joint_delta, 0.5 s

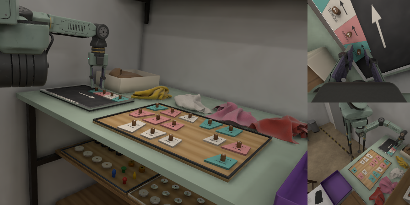R joints -98 107 97 80 72 86 -69, 536 504 50, 0 0 -100, -100 1 0, 32. Torso joints 542. Base. Camera 248 -711 319, 43 86 -26, 90 -42 9

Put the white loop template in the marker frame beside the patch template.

R539539475582470503379500 B500500500
